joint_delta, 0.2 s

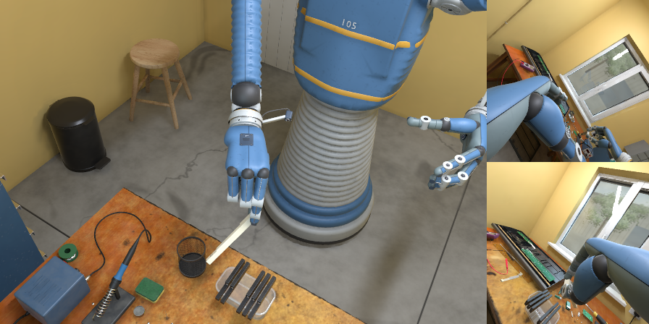R joints 113 -6 24 69 -20 20 -4, 943 99 275, 42 27 -87, 75 43 50, 3, tips 27 54 198, 30 95 200, 11 72 101, -19 69 90. L joints 137 48 -27 136 -63 84 75, 541 408 352, 64 -77 -3, -76 -64 11, 154, tips 26 17 196, 37 -167 199, 7 -168 200, -22 -169 194. Torso joints 329. Camera 1557 406 1190, -60 -34 -73, -53 85 4

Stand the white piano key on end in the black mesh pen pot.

R507535514515547494539497t504527491i504473489m500500500r500500500 L500500500500501500500500
